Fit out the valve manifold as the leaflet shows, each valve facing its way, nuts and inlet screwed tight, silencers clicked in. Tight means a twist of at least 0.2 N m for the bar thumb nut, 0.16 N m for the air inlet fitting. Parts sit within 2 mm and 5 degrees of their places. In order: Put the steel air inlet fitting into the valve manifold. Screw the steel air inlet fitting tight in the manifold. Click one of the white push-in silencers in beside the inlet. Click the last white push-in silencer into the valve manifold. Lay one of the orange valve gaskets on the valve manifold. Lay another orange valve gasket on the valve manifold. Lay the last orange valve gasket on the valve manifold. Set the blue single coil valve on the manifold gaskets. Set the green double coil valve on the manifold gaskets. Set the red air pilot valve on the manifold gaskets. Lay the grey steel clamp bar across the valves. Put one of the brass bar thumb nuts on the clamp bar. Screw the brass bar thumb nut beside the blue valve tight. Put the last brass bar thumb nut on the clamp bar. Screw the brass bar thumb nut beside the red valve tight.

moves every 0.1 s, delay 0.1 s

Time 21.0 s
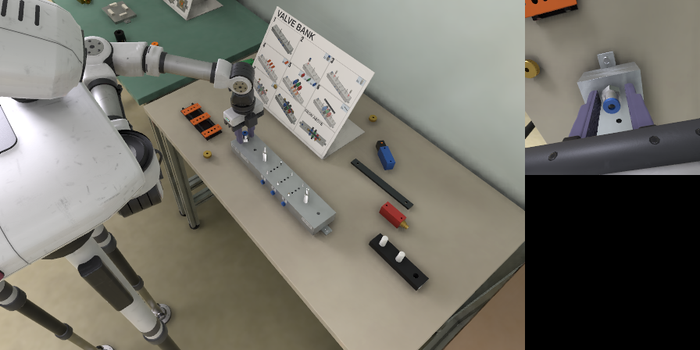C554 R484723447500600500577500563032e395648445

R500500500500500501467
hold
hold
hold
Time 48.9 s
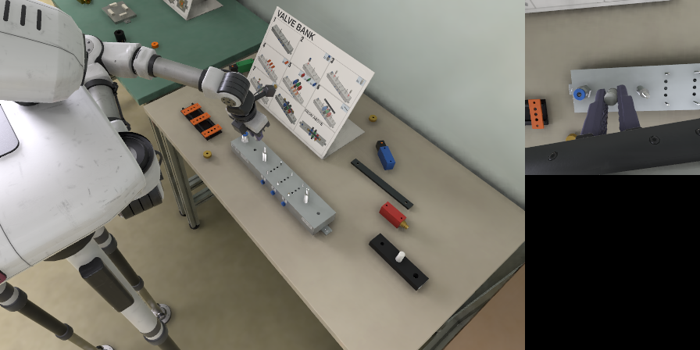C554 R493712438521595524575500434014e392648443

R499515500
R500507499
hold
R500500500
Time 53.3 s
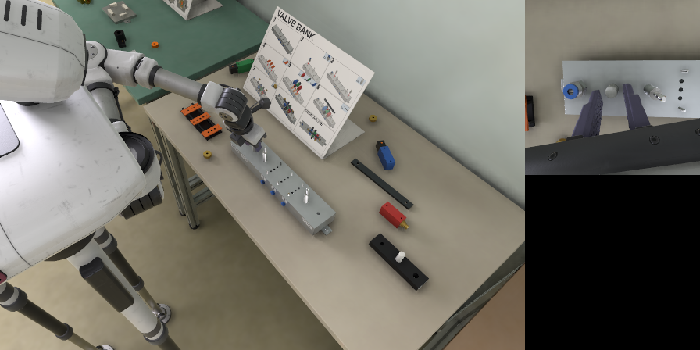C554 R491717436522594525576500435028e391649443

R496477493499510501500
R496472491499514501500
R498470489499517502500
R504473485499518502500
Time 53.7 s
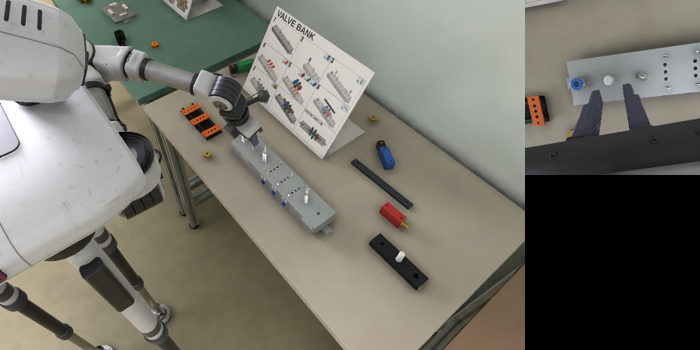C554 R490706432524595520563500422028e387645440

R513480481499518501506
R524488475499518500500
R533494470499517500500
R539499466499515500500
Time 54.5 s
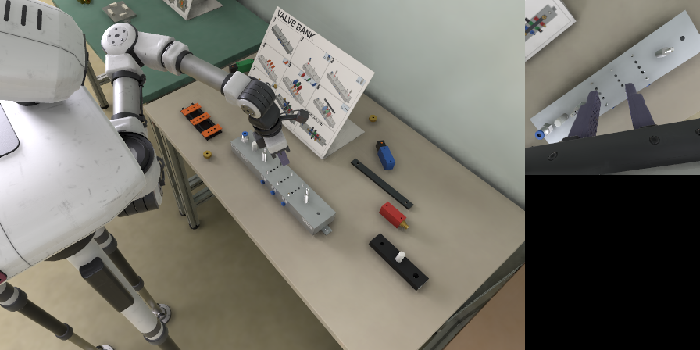C554 R519702406529595507523500403034e421640449

R541507465500507499500
R540506465500507499500e558502497
R540506464500506499500
R541507464500506499500
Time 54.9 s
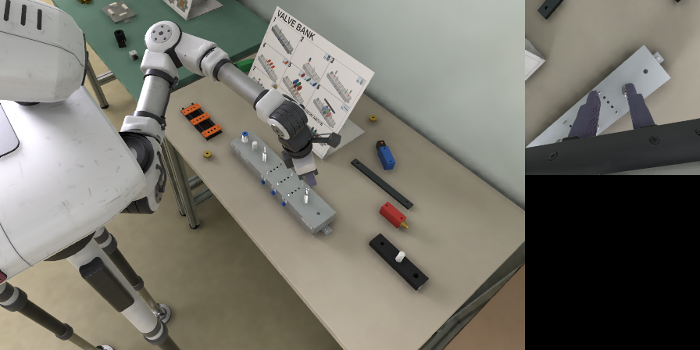C554 R534704392530595504514500401034e447640448

R541508465500506499500
R541507465500505498500
R540507465500505498500
R540508465500505499500
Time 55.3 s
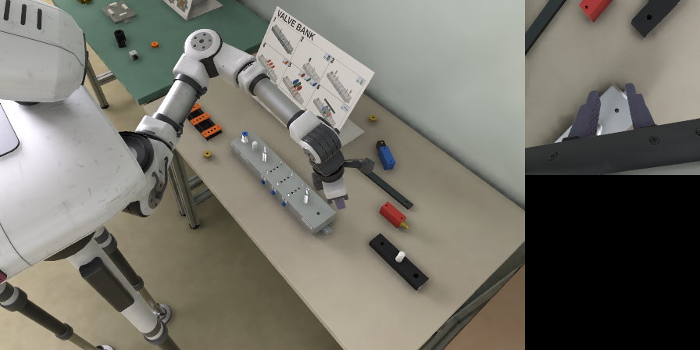C554 R552707377532595502506500400034e470642440

R540508465500505499500
R540509465500505499500
R540510466500505499500
R538510468500505498500
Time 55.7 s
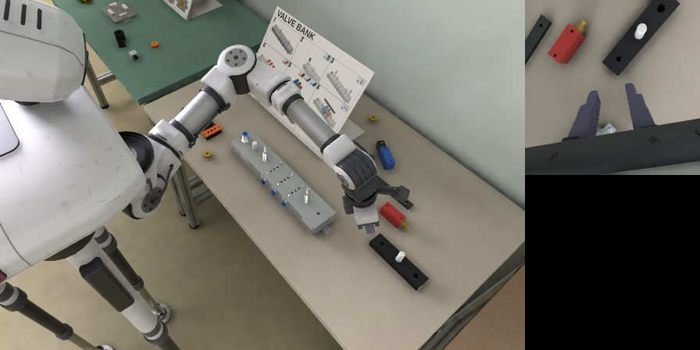C554 R569712362532595500499500400034e489645429

R535510470500505498500
R528511478500504499500
R520510486500503499500
R510507494499502499500
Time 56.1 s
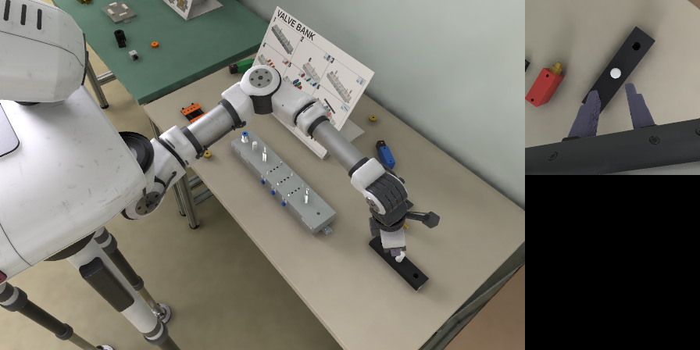C554 R581716352533594498493501400034e499650419

R504504498
hold
hold
hold
R502509500
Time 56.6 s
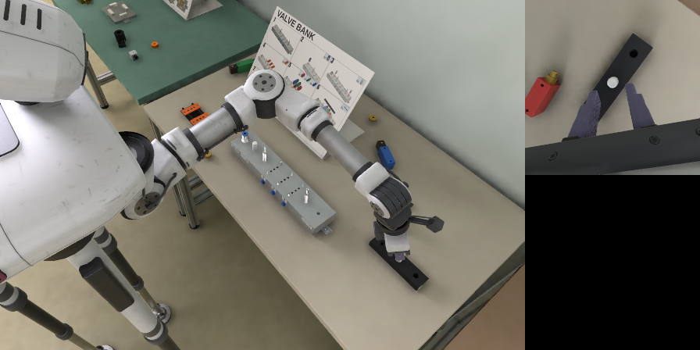C554 R582717352534594497492500400034e500651419

R505518500
R506520499
R506516499
R505514500
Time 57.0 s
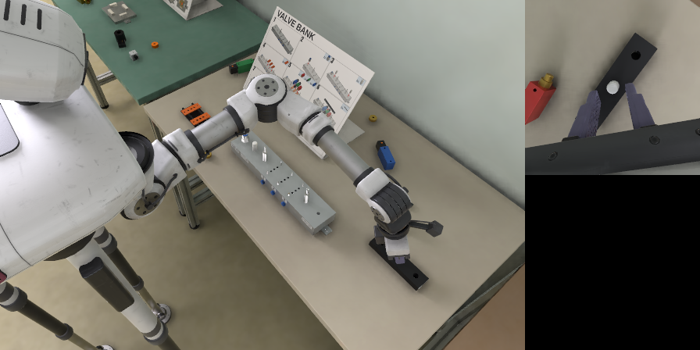C554 R584724352534594497492500400034e502655417

R505513500
R503508500
hold
hold
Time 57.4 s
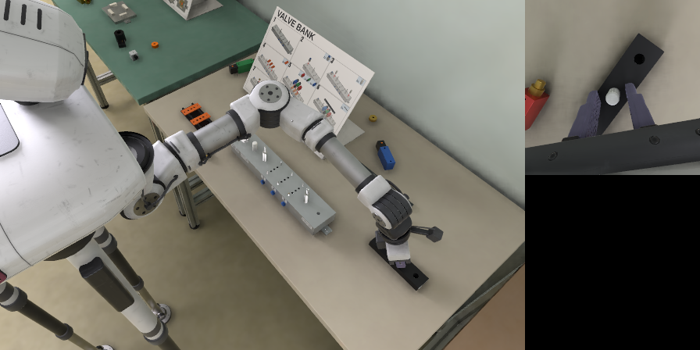C554 R585728352534594497492500400034e502657417

R500500500500500500466
hold
hold
hold
hold
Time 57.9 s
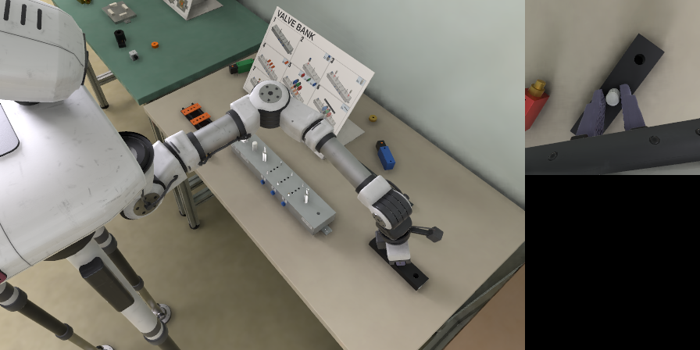C554 R585728351534594497492500400014e503657417

hold
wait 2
R500496500
R500492500
R500488500
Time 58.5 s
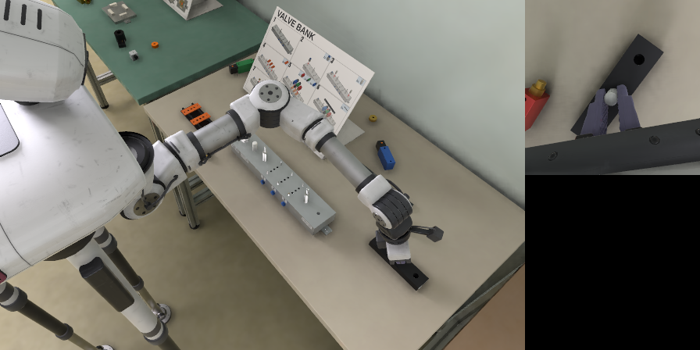C554 R585727352534594497492500400014e502656417

R499486500
R497485501
R494485503500499500500
R492487506500498500500
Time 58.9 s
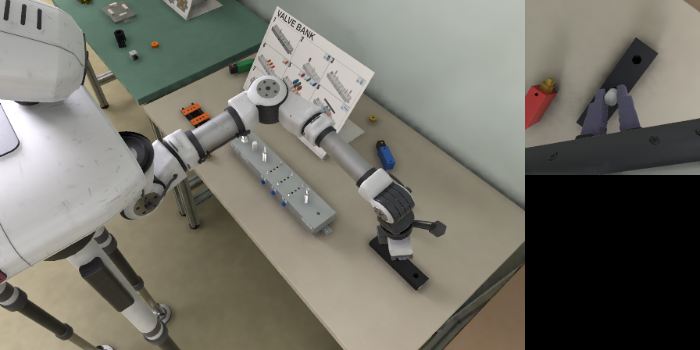C554 R584720352534594497492500400014e501653418

R491489507500498500500
R493494504
hold
hold
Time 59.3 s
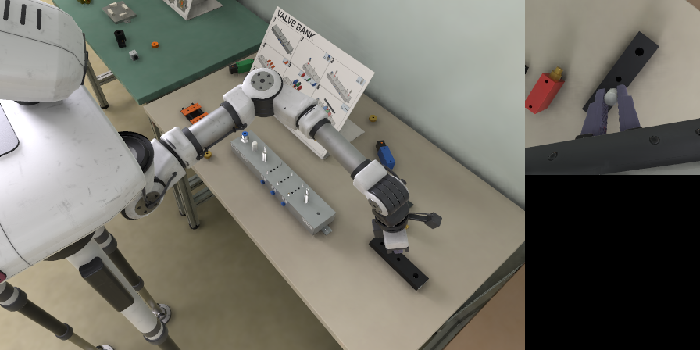C554 R581717354534594498494500400014e499651420

hold
R490496506500498500500
R478491513500496500500
R467489521500495500500
R459491525500495501500
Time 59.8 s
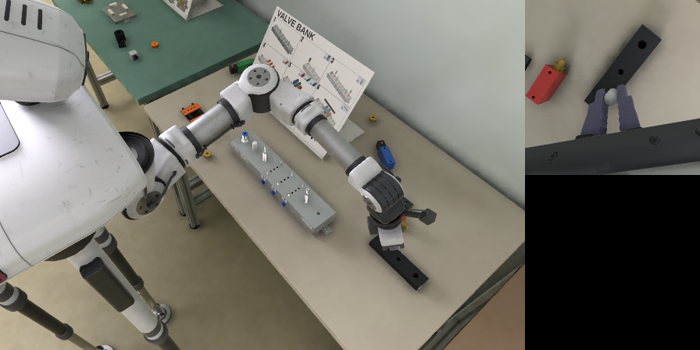C554 R575715357534594499498500400014e492648426

R456493527500495501500
R455496528500494501500
R454499528500494501500
R454502528500494501500
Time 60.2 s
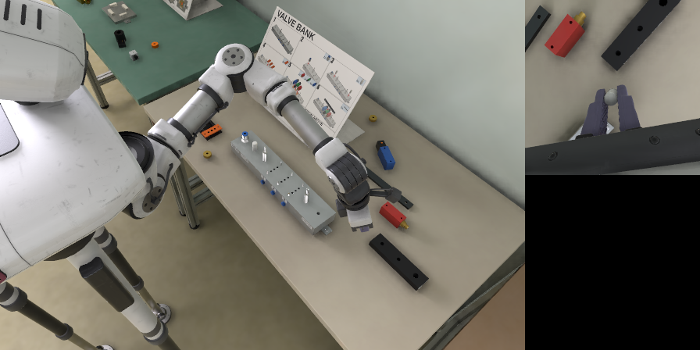C554 R557712369534594502506499400014e476643437

R457505527500494501500
R462508524501495500500
R471511518501496500500
R481512512500496501500
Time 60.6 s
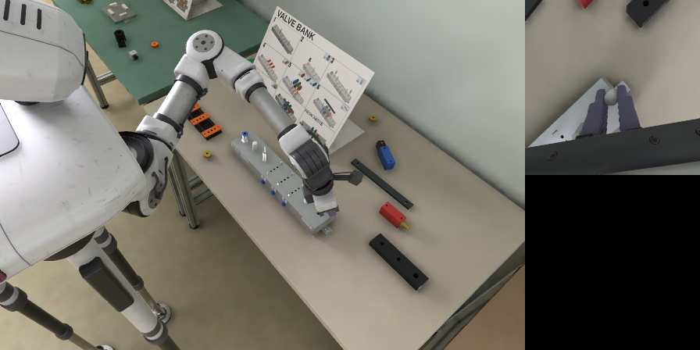C554 R539715379534594505514500401014e460642445

R491509506
R498506502
hold
hold
